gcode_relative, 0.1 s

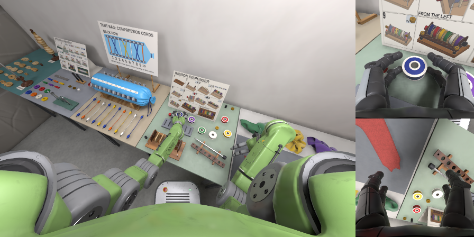R 304 -386 167, 0 0 -100, 0 100 0, 126, tips 18 -74 147, 18 74 147, -18 74 147, -18 -74 147. L 654 -16 32, 89 -9 -45, -10 -99 -1, 51, tips 18 34 147, 18 -33 146, -18 -35 147, -18 35 147. Base. Head 0 57. Camera 102 -1 826, 54 0 -84, 0 -100 0

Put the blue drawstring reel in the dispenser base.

T2 G91 G1 X0.0 Y0.6 Z4.8 A0.0 B0.0 C0.0 S52.1
T2 M100 (ring) 0.0 -0.4 -0.9
